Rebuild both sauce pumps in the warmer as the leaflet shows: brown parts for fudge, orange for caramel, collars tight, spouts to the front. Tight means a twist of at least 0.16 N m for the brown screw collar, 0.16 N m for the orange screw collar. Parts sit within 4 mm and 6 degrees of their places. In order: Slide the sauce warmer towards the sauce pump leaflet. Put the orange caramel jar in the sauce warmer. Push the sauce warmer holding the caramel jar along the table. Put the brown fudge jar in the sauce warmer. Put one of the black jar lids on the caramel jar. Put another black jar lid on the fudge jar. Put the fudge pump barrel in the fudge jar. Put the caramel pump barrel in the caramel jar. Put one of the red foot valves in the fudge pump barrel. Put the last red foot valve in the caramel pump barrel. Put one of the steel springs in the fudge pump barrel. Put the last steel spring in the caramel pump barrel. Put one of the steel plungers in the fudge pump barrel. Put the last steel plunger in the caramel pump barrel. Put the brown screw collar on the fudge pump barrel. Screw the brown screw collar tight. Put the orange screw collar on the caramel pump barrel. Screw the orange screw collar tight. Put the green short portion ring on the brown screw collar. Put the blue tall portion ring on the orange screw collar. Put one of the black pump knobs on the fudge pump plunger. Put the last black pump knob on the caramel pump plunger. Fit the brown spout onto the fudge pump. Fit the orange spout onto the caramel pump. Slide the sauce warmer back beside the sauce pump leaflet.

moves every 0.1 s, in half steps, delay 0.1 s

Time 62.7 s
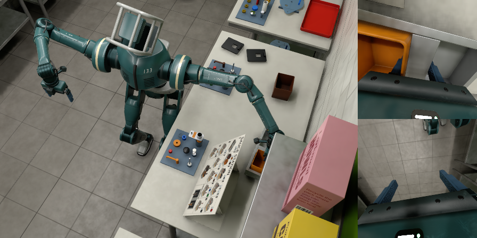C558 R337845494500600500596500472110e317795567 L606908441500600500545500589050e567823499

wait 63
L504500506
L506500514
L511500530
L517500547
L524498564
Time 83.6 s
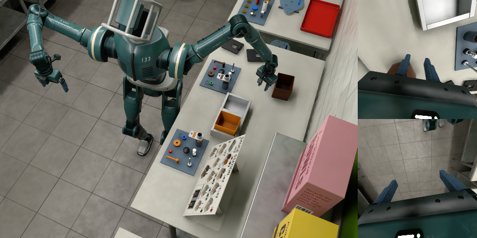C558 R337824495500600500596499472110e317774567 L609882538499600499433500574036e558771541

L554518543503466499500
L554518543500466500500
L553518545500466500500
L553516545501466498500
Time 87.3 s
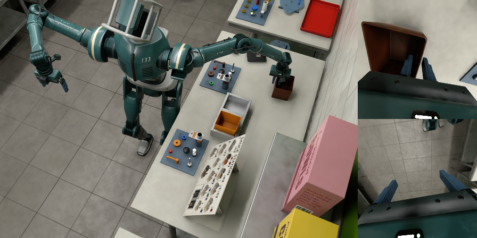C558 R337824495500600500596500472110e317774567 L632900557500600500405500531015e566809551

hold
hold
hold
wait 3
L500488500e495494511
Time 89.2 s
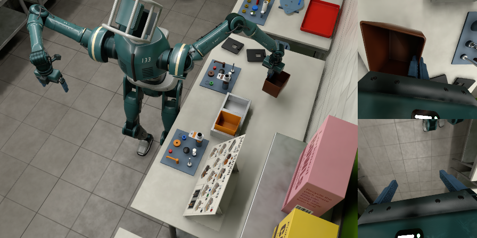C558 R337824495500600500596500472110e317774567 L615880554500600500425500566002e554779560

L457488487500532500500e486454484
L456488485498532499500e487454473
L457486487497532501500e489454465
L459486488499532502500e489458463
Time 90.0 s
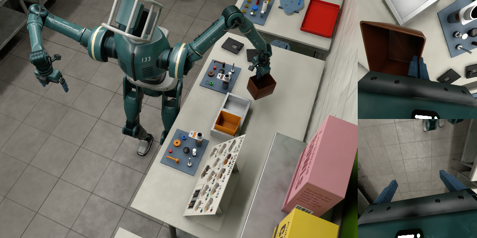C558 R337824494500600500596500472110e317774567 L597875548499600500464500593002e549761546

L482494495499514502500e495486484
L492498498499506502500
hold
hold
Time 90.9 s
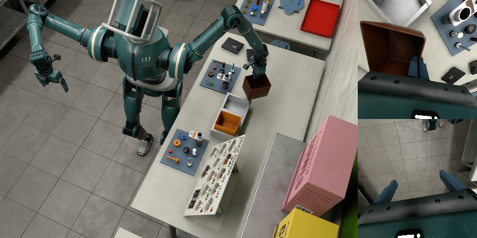C558 R337824494500600500596500472110e317774566 L593874547499600499473500596002e548759545

L504500479500504500500 B499498508
L504498475500504500500 B499498510
L504500471500504500500 B500497512
L504500466498506499500 B499497513
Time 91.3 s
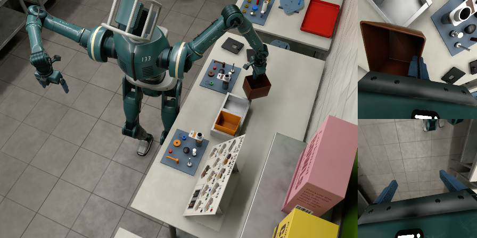C558 R338824492500600500597500475110e315774563 L594874547499600500473500596002e548759545

L505498464498506499500 B499496515
L506498462500506500500 B499496516
L507500456500508500500 B499496518
L507500452500508500500 B499496519
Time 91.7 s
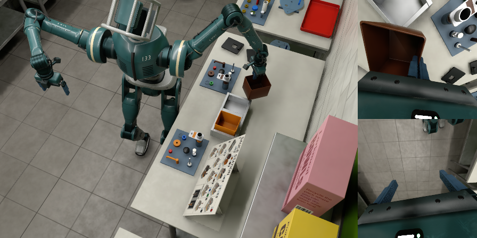C558 R339824488500600500598500479110e313774557 L593874547499600500473500596002e549759547

L507498452498508499500e507498468 B499495520
L506498449498508499500 B498495521
L506498445500510500500 B498494523
R500500500 L507500445500510500500 B498494523
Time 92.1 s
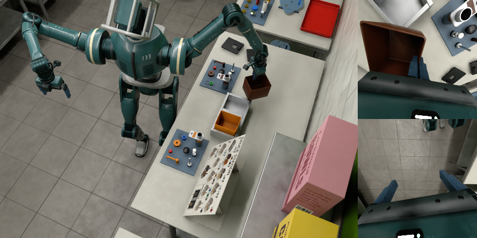C558 R341824483500600500599500485110e312774552 L593874547499600500474500596002e549758547

L507500445498510499500 B499494523
L507498443498510499500 B499495523
L507498443500510500500 B499495524
L507500443500510500500 B498494524
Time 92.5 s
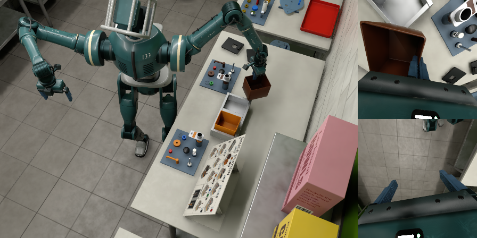C558 R345824477500600500600500493110e309774542 L593874546499600500474500597002e548759551

L508500444497508501500 B498494523
L506498445497508501500 B498495523
L505498446500510500500 B499495522
L507500445500510500500 B499495522
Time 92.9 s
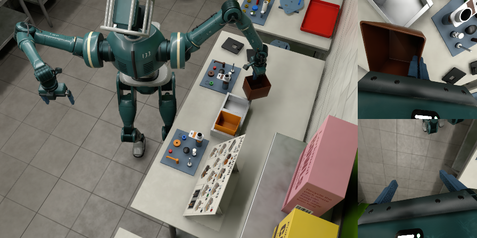C558 R347824472500600500600500499110e309774536 L593874547499600499474501596002e548759554

L507500447500508500500 B499495521
L506498454498508499500 B498495520
L507498456498508499500e505502473 B498495519
L506498458498506499500 B499496517
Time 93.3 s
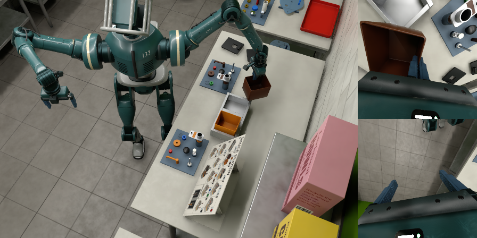C558 R351824467500600500600500506110e308774528 L593874546499600500474500597002e548760556

L504500462500506500500 B499496515
L505500464500506500500 B499497514
L504498471500506500500 B499497513
L504498475 B499497511
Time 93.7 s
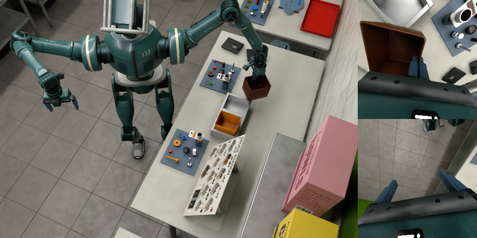C558 R354824463500600500599500511110e308774522 L593874546499600500474500597002e547761558

L502500479500504500500 B500498509
L501500485 B500499507
L502500487 B500499505
B499499503
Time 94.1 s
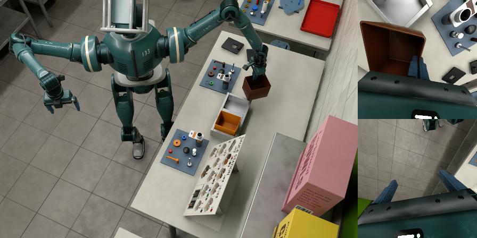C558 R355824461500600500599500513110e308774519 L593874546499600500474500597002e547761558

hold
L500498500
hold
hold
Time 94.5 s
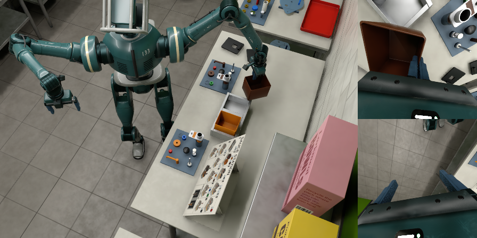C558 R356824461500600500599500514110e308774519 L593874547499600500474500596002e547761559

hold
hold
Le501502512
Le501506530
Le501512543
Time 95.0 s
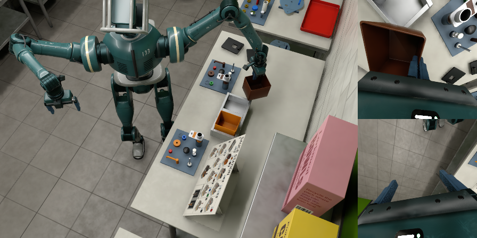C558 R356824461501600500599500514110e308774519 L593874546499600500474500596002e547761560

Le501514547
Le501516547
Le501520547
Le501522547
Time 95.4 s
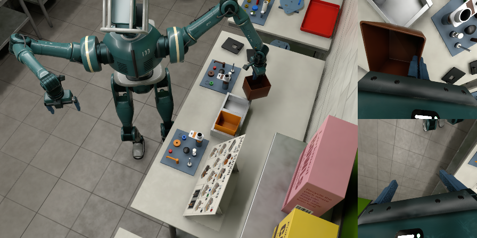C558 R356824461501600500599499514110e308774519 L593874546499600500474500596002e547766572

Le501526547
Le501528547
Le501532547
Le499536547
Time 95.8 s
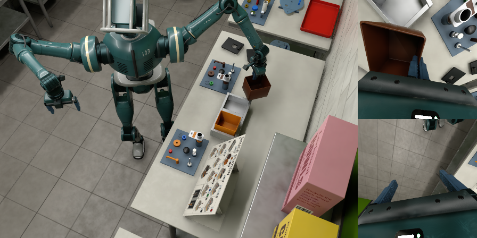C558 R356824461501600500599499514110e308774519 L593874547499600500474500596002e547772583

Le498540544
Le499542542
Le500544540
Le499548538
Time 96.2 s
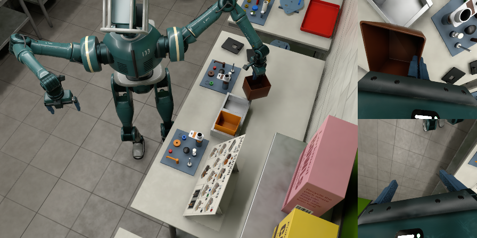C558 R356824461501600500599500514110e308774519 L593874547499600500474500596002e547781592

Le498552535
Le497554532
Le497554528
Le496556525
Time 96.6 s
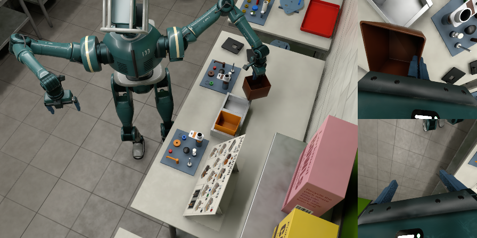C558 R356824461501600500599499514110e308774519 L593874546499600500474500596002e546793599

Le495560522
Le497560519
Le498552513
hold
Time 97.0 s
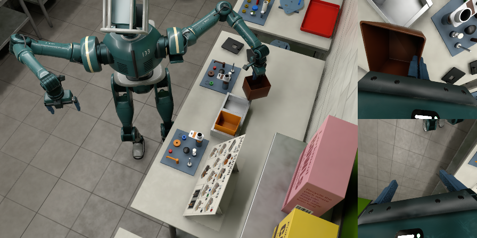C558 R356823461501600500599500514110e307773519 L593874546499600500474500596002e546805603

hold
hold
hold
hold
L499498497
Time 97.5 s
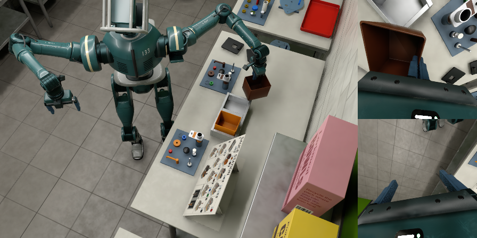C558 R356824461501600500599500514110e307773519 L593874546499600500474500596002e546806603

L499498493 B500500502
L499500488500502500500 B500500504
L498500486500504500500 B500500506
L498500481 B500500508
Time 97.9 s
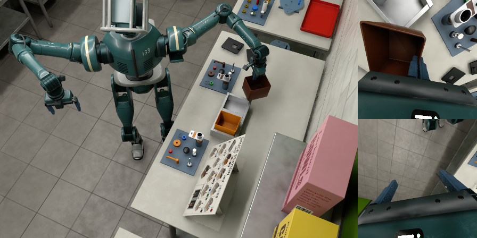C558 R357824461501600500599500515110e308773517 L593874546499600500474500597002e546806603

L498498477498504499500 B500500510
L499498475498504499500 B500500511
L498500472500506500500e513508484 B500500512
L497500467500506500500 B499501514
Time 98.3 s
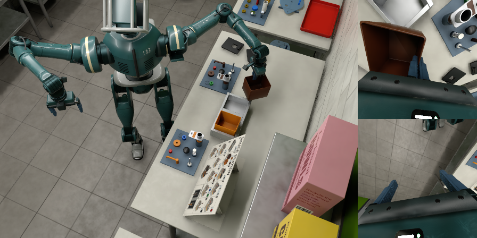C558 R360824458500600500598500518110e309774514 L593874546499600500474500597002e547806604

L496498464500506500500 B499501515
L498498461500506500500 B500500516
L497500458500506500500 B500500518
L496498455498508499500 B500500519
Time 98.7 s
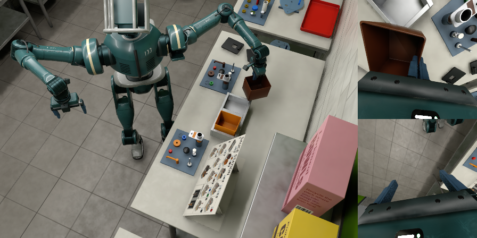C558 R365824455500600500597500523110e312774508 L593874546499600500474499596002e549807605

L496498455498510499500 B500500520
L495500453499508502500 B499500521
L495500448499508502500 B499500522
L496500446500508500500 B500501522
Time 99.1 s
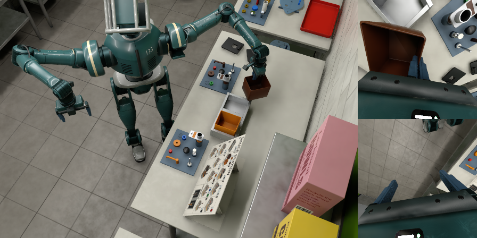C558 R372824452500600500596500529110e315774501 L593874546498600500474500597002e550807607

L496498446500510500500 B500501523
L494498445498510499500 B500500523
L494500445498510499500 B499500523
L495498444500510500500 B499500524
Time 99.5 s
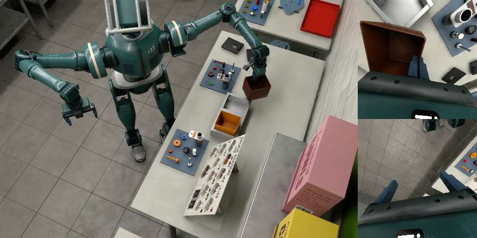C558 R380824448501600500593500536110e320774493 L593874546499600500474500597002e552808608

L495498444500510500500 B500500524
L495500444498510499500 B500500524
L494500445498508499500 B500501524
L494498445500508500500 B499501524
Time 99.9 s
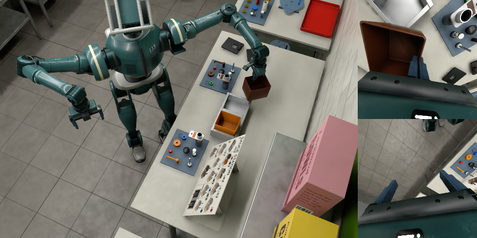C558 R388824445501600500590500543110e325774485 L593874546499600500474500597002e553810609

L496498446500510500500 B499500523
L495500448498510499500 B500500522
L494498450498508499500 B500500521
L496500451500508500500 B500500520
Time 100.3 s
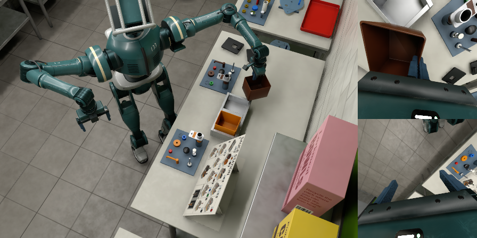C558 R396824442501600500587500549110e330774478 L593874546499600500474500597002e554812610

L497500453500508500500e516498463 B499501520
L497498458500508500500 B499501519
L496500460498508499500 B500500518
L497500462500506500500 B500500516
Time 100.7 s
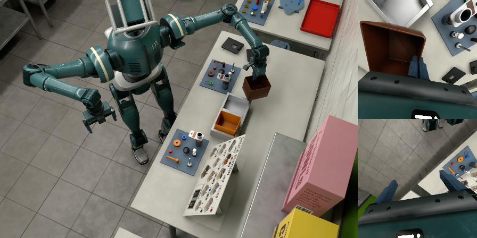C558 R403824441501600500584500554110e335774473 L593874546499600500474500597002e555812610

L496498464500506500500 B500500515
L496498469498506499500 B500500514
L498498472498504499500 B500500512
L499498475500504500500e508496479 B500500510
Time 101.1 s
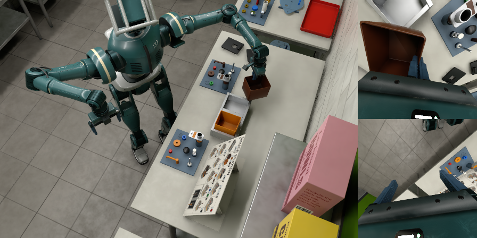C558 R408824440501600500582500558110e339774469 L593874546499600500474500597002e555813611

L497500479500504500500 B500500509
L497500483 B500500508
L499500488500502500500 B499500506
L500498491 B499500504
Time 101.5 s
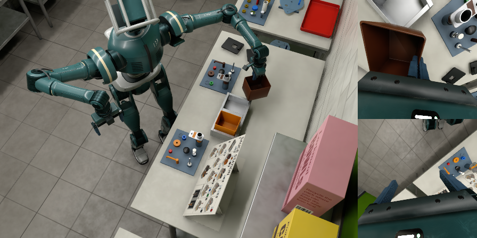C558 R411824439500600500580500560110e341773467 L593874546499600500474500596002e555813611

L500498496
hold
L499498497 B501501501
L498498495500502500500 B501501503
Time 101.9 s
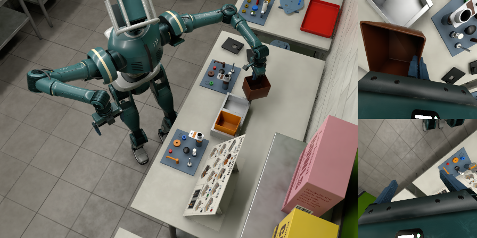C558 R411824439501600500580499560110e341773466 L593874546499600500473500596002e555813611

L498500490 B501500505
L496500487498502499500 B501500507
L494498481498504499500 B502501508
L495500479500504500500 B502501510
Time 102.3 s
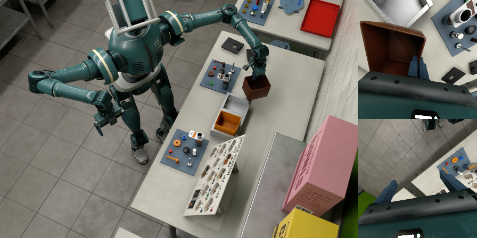C558 R414824439501600500579499562110e344773464 L593874546499600500474500597002e555813611

L496500478500504500500 B502501511
L493498474500506500500 B502501513
L490498470500506500500e508494479 B503501514
L491500469499506502500 B503501516
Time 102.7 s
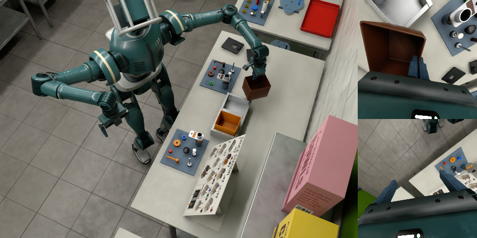C558 R420824438501600500576500565110e348773460 L593874546499600500474500597002e555813611

L491498464497506501500 B503502517
L489500463498508499500 B504502518
L489500461500508500500 B504502519
L488500458500508500500 B504502520
